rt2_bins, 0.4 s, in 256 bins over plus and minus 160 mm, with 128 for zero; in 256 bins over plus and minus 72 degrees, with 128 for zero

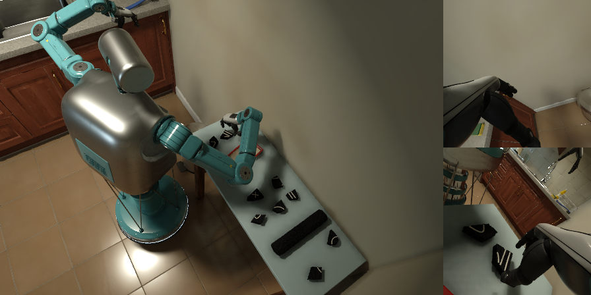R 419 -262 854, 0 0 -100, 8 100 0, 39, tips 15 9 125, 15 84 126, 6 44 74. L 431 368 1130, 0 0 -100, -100 0 0, 96, tips 15 12 123, 21 -106 124, 4 -106 125. Base. Camera -322 -654 2055, 45 26 -86, 58 -81 6

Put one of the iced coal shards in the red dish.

0 122 131 112 128 128 128 162 128 131 128 128 126 128 128 128 128 128 128 128 128 128 128 0 128 128 128 128 128 128 128 128 128 128 128 128
